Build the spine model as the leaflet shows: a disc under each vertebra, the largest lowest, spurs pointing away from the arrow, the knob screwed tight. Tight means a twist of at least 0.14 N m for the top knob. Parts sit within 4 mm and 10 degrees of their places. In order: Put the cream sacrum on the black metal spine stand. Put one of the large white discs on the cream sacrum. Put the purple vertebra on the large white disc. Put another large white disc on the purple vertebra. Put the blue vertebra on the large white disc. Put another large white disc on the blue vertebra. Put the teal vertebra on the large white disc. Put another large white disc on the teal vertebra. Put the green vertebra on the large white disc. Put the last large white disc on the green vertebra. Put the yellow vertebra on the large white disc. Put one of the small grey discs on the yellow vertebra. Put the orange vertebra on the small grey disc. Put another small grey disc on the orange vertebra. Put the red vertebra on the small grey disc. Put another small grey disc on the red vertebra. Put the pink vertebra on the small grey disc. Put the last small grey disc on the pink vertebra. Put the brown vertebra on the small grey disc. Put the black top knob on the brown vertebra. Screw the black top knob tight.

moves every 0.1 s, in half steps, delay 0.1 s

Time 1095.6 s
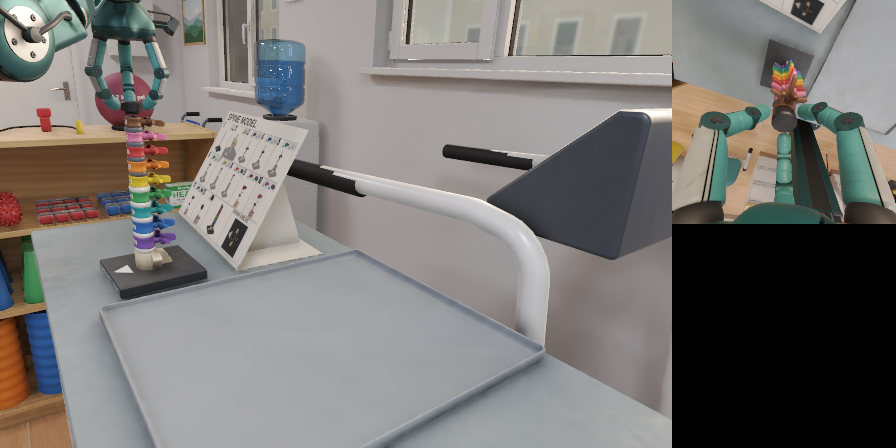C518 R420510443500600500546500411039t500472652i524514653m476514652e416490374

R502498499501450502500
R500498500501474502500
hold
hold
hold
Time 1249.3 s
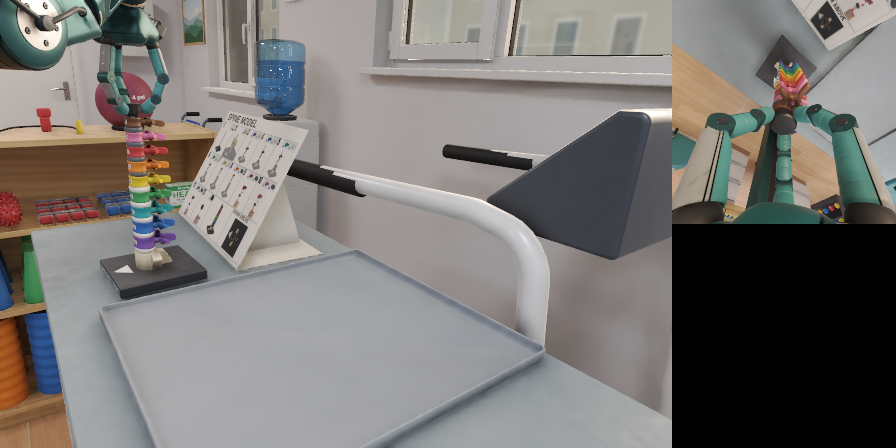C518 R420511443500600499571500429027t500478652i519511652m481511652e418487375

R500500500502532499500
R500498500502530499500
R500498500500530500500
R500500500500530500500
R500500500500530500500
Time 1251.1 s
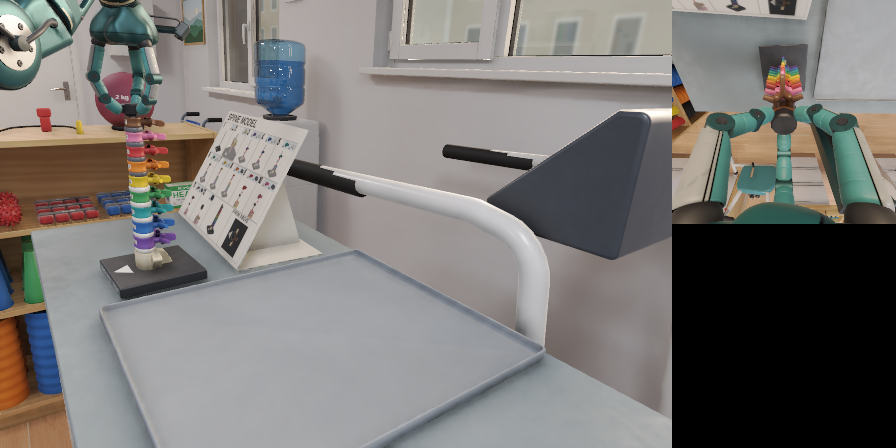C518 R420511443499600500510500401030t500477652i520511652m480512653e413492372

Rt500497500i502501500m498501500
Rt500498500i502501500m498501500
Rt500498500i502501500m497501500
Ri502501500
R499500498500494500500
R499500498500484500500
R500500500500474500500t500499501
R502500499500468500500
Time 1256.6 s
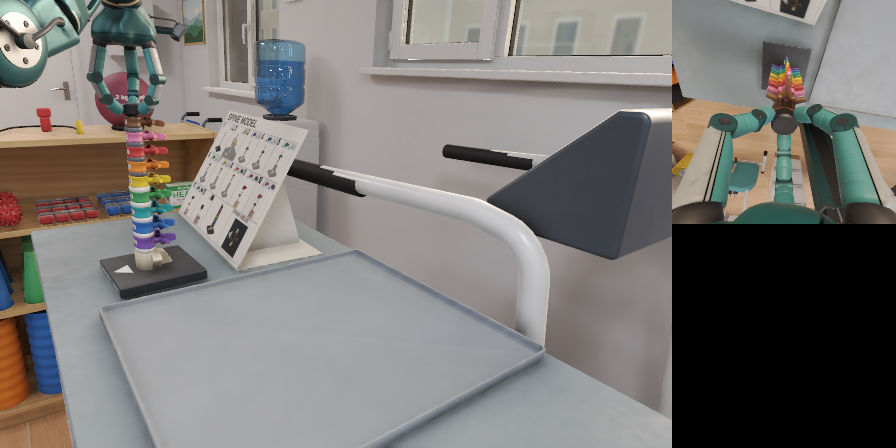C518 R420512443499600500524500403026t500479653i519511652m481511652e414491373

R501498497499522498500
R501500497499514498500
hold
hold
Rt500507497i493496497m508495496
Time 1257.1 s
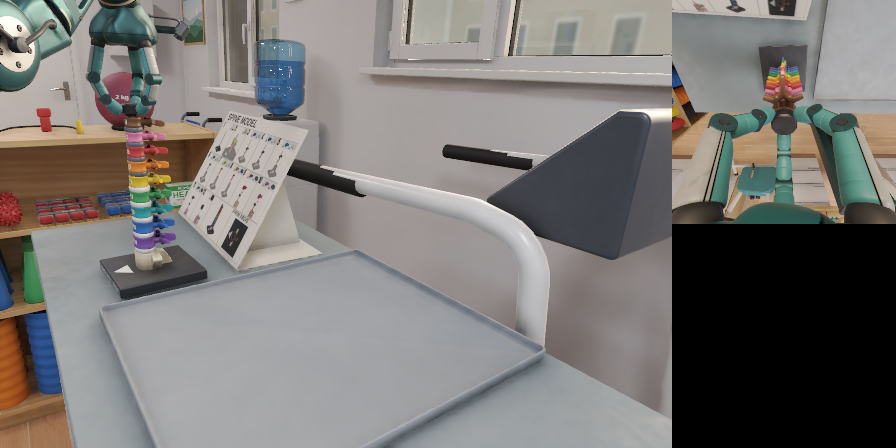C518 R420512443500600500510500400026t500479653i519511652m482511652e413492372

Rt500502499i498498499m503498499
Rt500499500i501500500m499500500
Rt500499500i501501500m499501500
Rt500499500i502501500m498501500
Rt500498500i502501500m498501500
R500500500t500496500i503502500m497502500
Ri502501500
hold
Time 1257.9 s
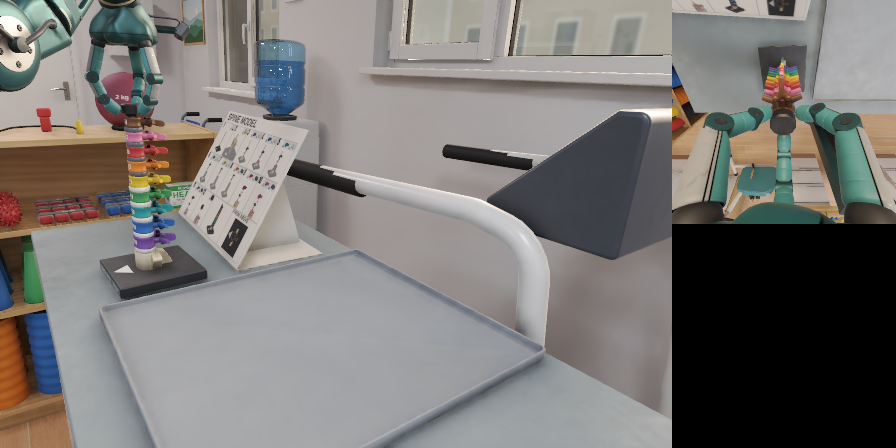C518 R420512443500600500510500400034t500474653i522513652m478513653e413492372

hold
hold
R500500500500492500500i501501501
R500500500500484500500
R500500500500474500500
R500500500500468500500
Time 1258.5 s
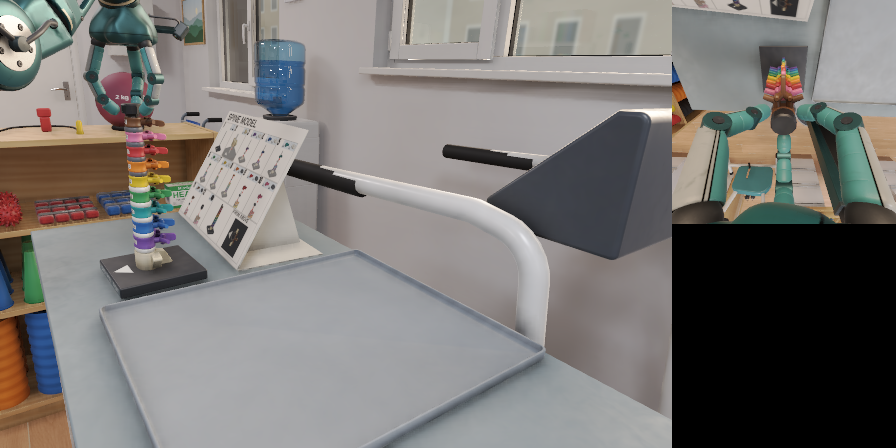C518 R420512443500600500515500401037t500473653i523514653m477513653e413492372

R502500499501464502500
R502498499501462502500
R500498500500462500500
R500500500500464500500
R500500500500464500500
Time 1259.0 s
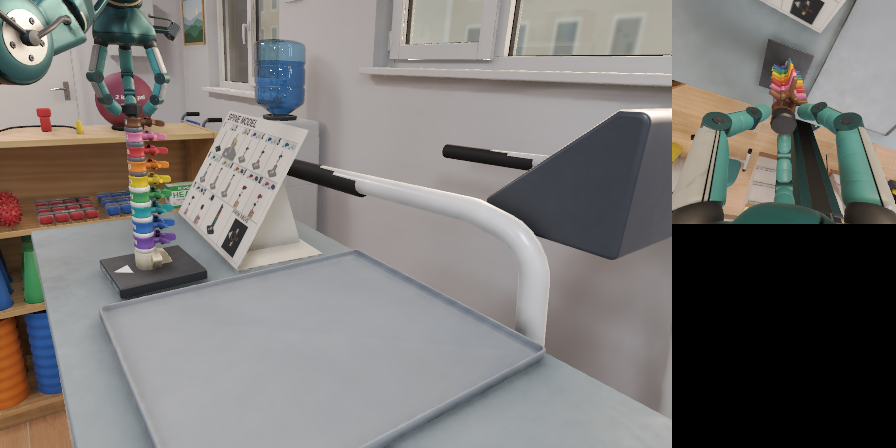C518 R420512443500600500546500411038t500473653i524514653m477513653e416490373

R500500500498464501500
R500500500500462500500
R500500500500462500500
R500500500500464500500
R500498500501464502500
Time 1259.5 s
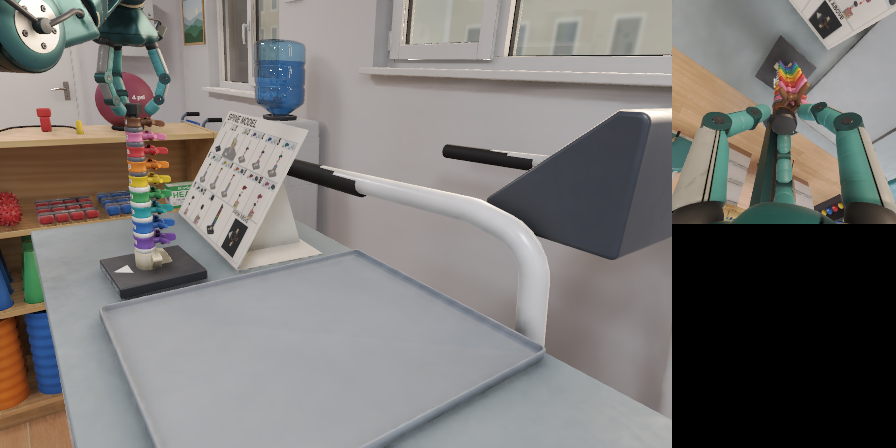C518 R420512443501600500573500432038t500473653i524514653m477513653e418487375

R502500499501464502500
R502500499498464501500
R500500500498470501500
R498500501500480500500
R500500500500490500500
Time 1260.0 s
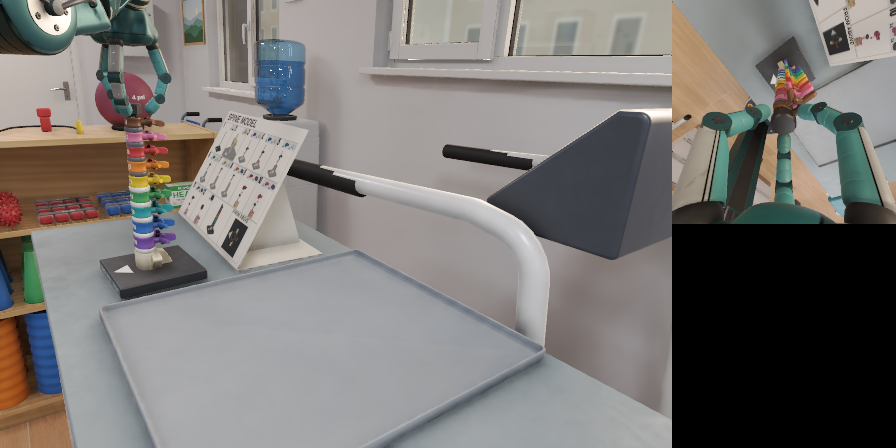C518 R420512443500600500591500458038t500473653i524514653m477513653e420483378

R500498500500496500500
hold
hold
Rt500504500i496498500m503498500
Rt500506500i495497500m505497500
Rt500506500i494497500
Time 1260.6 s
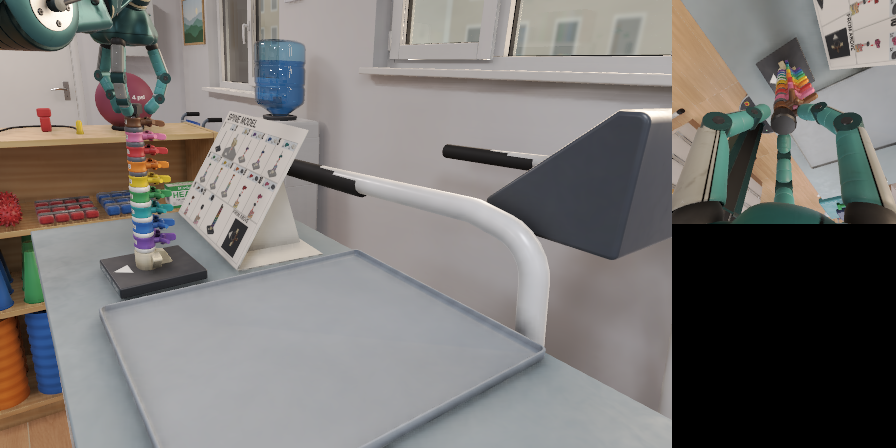C518 R420512443500600500593500463037t500473653i523513653m477513653e421482379

Rt500506500i494497500m505497500
Rt500501499i494497499m501500499
Rt500505498i495497498m505497498
Rt500508496i491495495m509495495
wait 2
R499500498500504500500
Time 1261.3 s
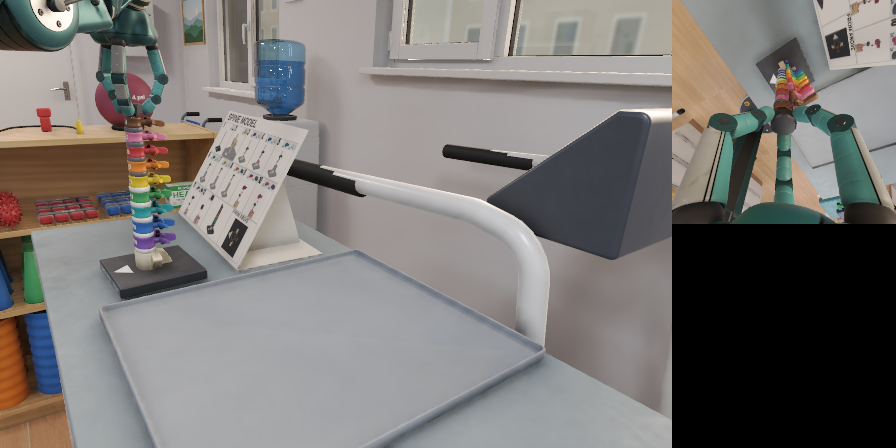C518 R420512443500600500593500463026t500478653i518511653m481511652e421482379

R500500500500510500500m508495497
R500500500500518500500
R500500500500526500500
R499500498500530500500t500508497i491495496m509494496
R499500498500530500500t500509496i489494495m510494495
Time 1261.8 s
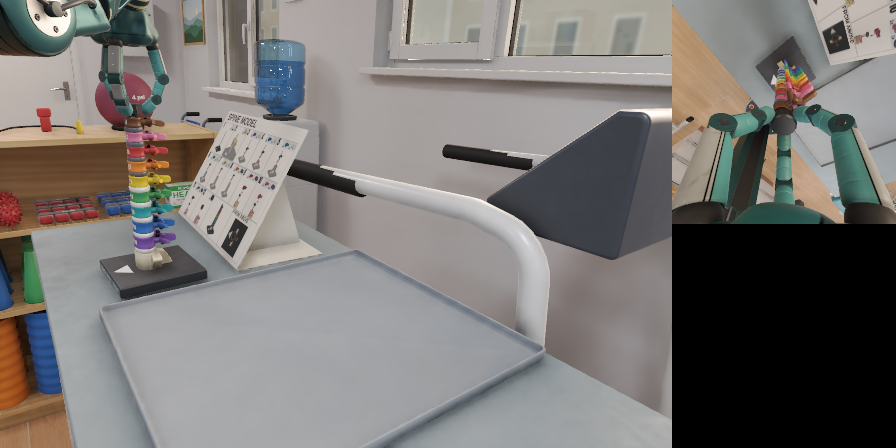C518 R420512443500600500588500452026t500478653i518511653m481511652e420484378

R499500498500524500500t500510496i488493494m511493495
R500500500500500500500
hold
hold
hold
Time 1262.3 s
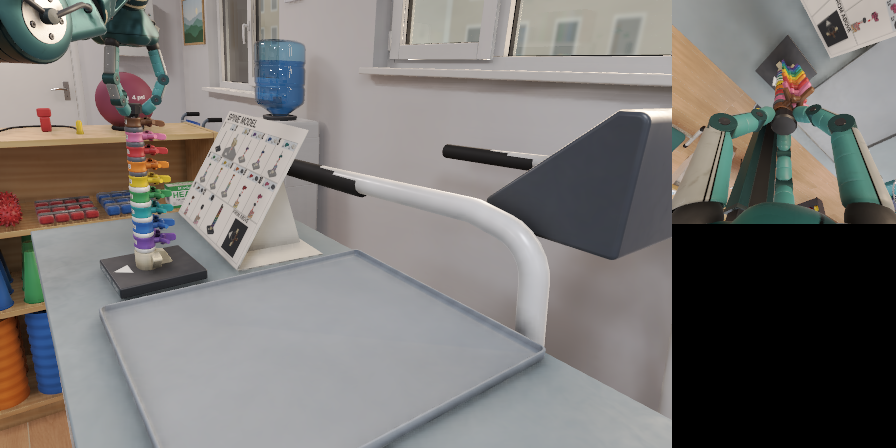C518 R420512443500600500582500443026t500479653i518511653m481511652e420485377

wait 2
R499500498500504500500t500511495i486492493m513492493
R499498498500508500500t500512495m514492493
R499498498500508500500
R499498498500508500500
R499498498500508500500i485492492
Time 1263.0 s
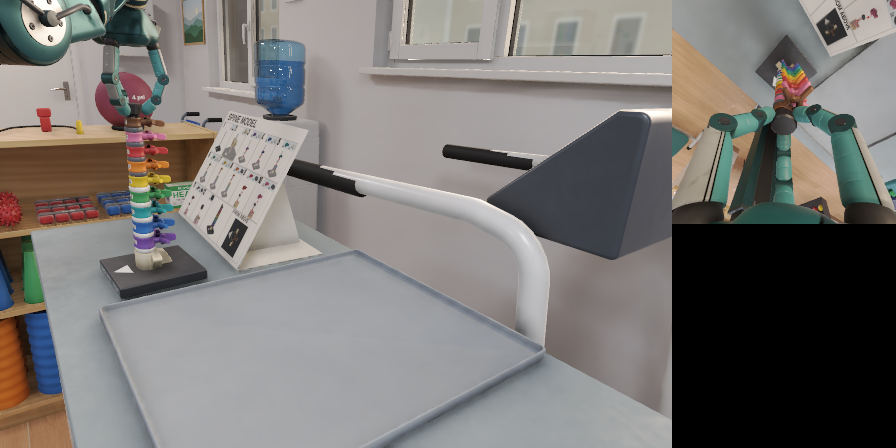C518 R420512443500600500580500440026t500479652i518511653m482511652e419486376

R499500498500508500500
R499500498500506500500
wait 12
Rt500507497i491495496m508495496
Rt500501500i498499500m501499500
Rt500499500i501500500m499500500
Rt500499500i501501500m499501500
R500500500t500498499i501501499m498501499
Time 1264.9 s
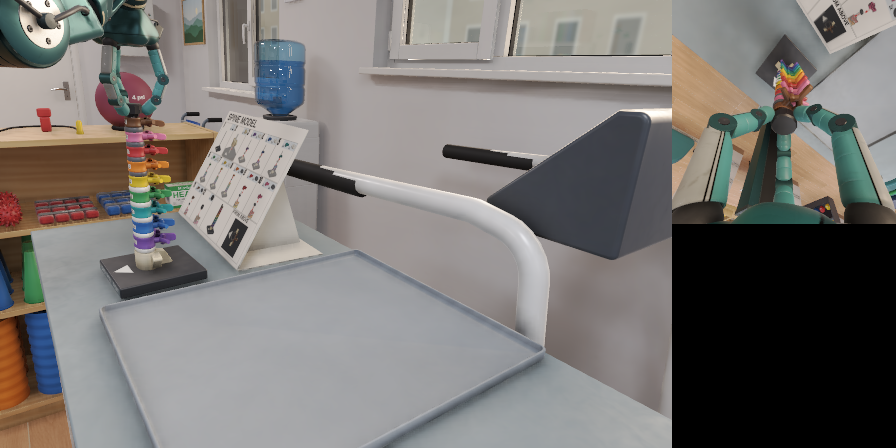C518 R420512443500600500577500436029t500477653i520512653m481511653e419486376

Rt500498500i502501500m498501500
Rt500492500i506504499m494504500
Rt500494500
hold
Ri502501500
R500498500
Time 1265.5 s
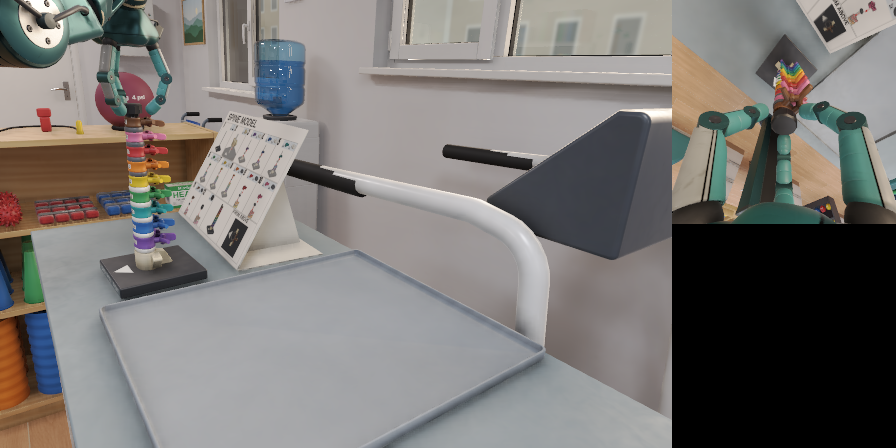C518 R420512443500600500577500436043t500470652i526515652m475515652e419486376

R500496500
R500490500
R502484499
R502478499
R500476500
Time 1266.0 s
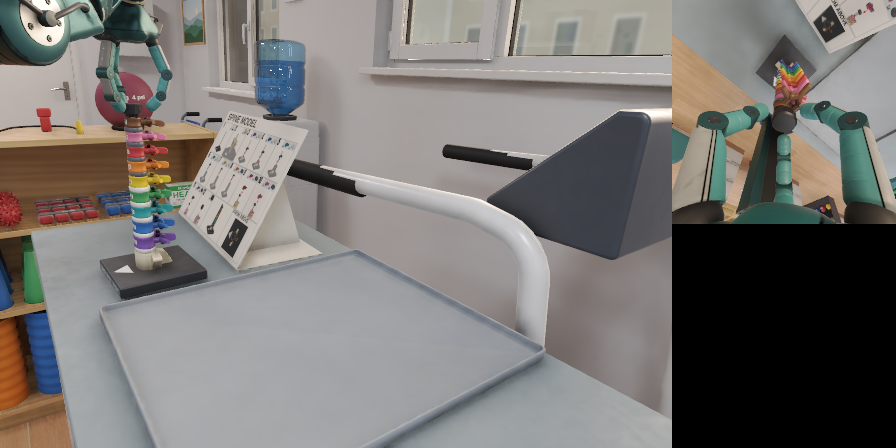C518 R420510443500600500577500436044t500470652i527515652m474515652e419486376

R498476501
R498476501
R500480500
R500486500
R500490500
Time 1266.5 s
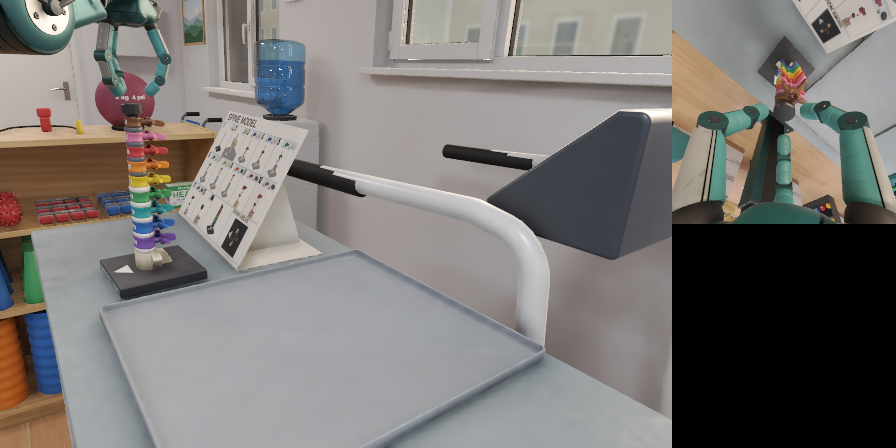C518 R420504443500600500577500436044t500470652i527515652m474515652e420483378

hold
hold
hold
R507498497500504500500t500495500i504502500m496502500
R517496494500506500500t500489500i509505500m491505500
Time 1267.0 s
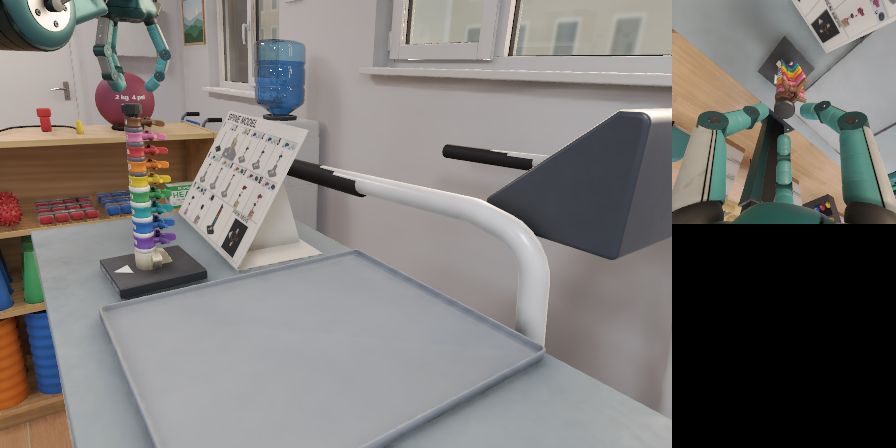C518 R420503443500600500576500436044t500470652i527515652m474515652e420482379

R534494487500512500500t500485500i513507500m487508500
R547490482500518500500t500483500i515509500m484509500
R560490477500522500500t500482500i516509500m484510500
R565492475500526500500t500482500i517510500m483510500
R569496474500528500500t500482500i517510500m483510500
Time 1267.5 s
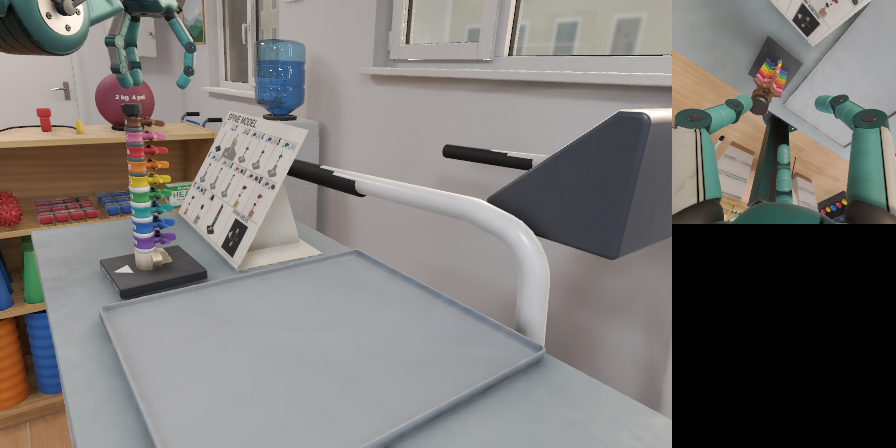C518 R431501439500600500566500425088t500447653i545526653m455526653e425483377

R569498474500528500500t500483500i517510500m484510500
R569502474500530500500t500483500i516509500m484509500
R571502473499530498500t500484500i515509500m485509500
R569504474499530498500
R567506474500530500500
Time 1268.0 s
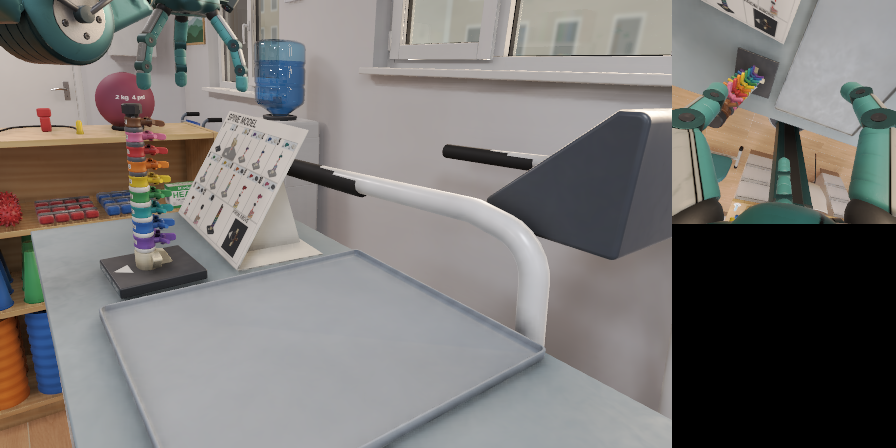C518 R450501432500600500544500410146t500419653i571541653m429541653e433485371

R562508477500528500500t500497500
R550508479500524500500t500499500
R536506486499518498500
R522504491499510498500
hold
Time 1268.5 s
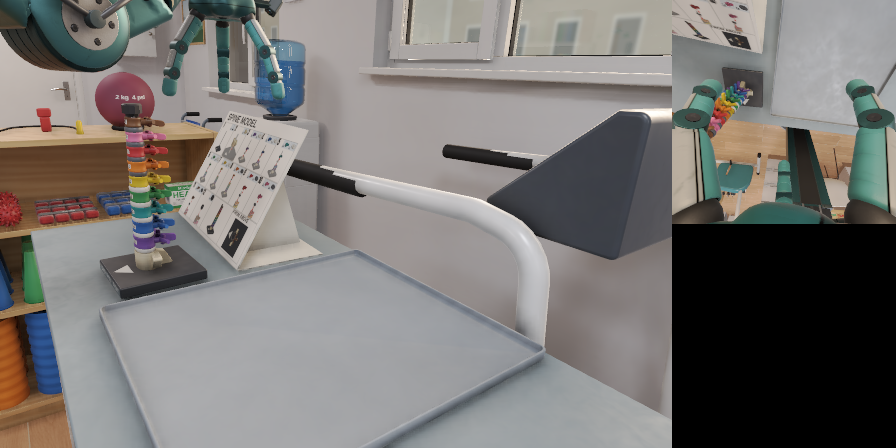C518 R462502427499600500524500403148t500416653i574542653m427542653e439487367

hold
R500500500500500500500
R500500500
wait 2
R503500507500502500500
R508502516500504500500
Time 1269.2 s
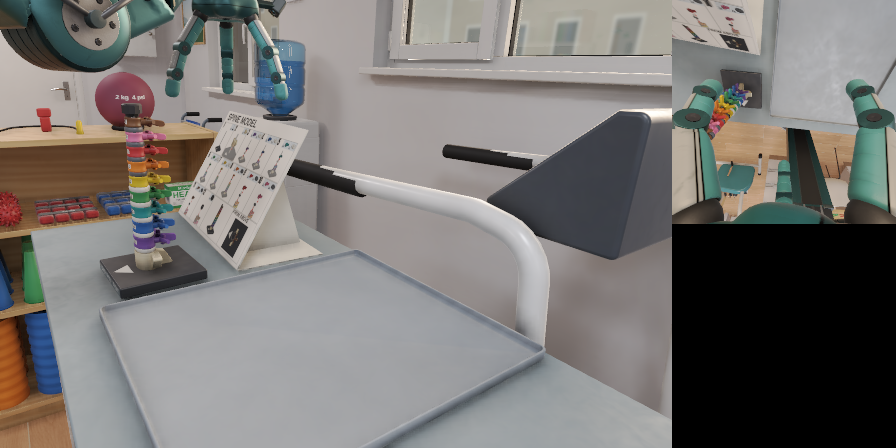C518 R464503426500600500522500403148t500416653i574542653m427542653e439487366

R514506531500510500500
R520508542500514500500
R526508550500516500500
R526508550502516499500
R526506550502514499500
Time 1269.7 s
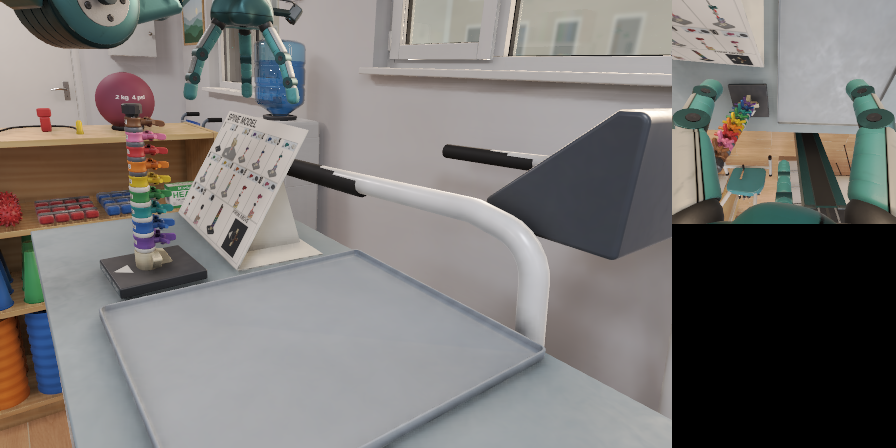C518 R469504436499600499512499401148t500416653i574542653m427542653e440481370

R525506548502514499500
R519504538502512499500
R511502524501508497500
hold
R501500502
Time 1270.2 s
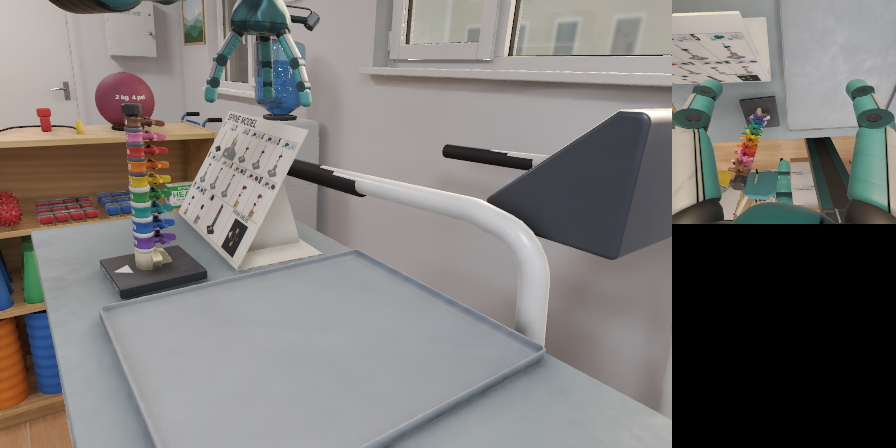C518 R473506446500600499502499400148t500416653i574542653m427542653e442472376

hold
hold
hold
hold
hold
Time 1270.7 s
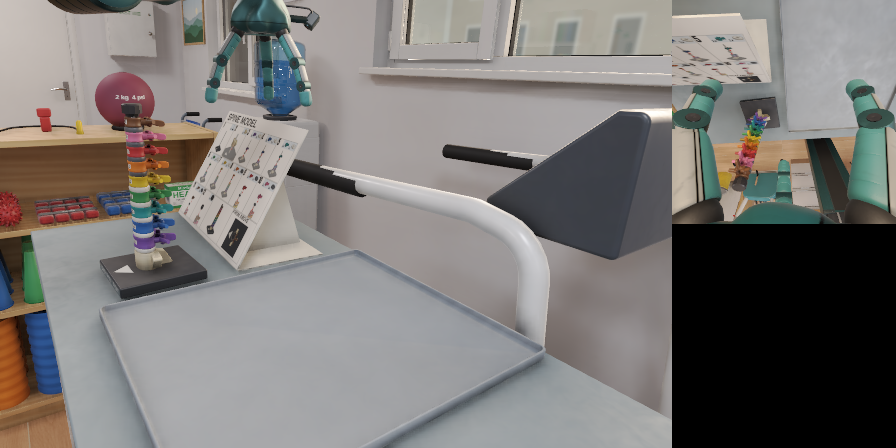C518 R473506446500600500502500400148t500416653i574542653m427542653e442472376

hold
hold
R500500500
hold
hold
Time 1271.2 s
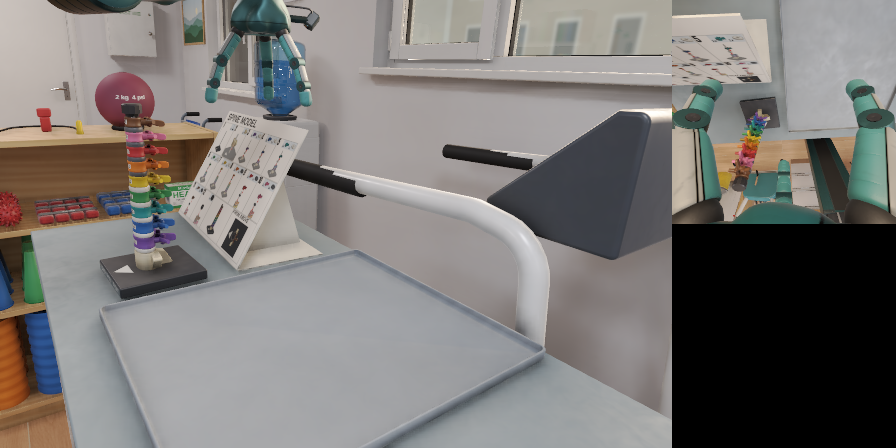C518 R473506446500600500502500400148t500416653i574542653m427542653e442473376

done
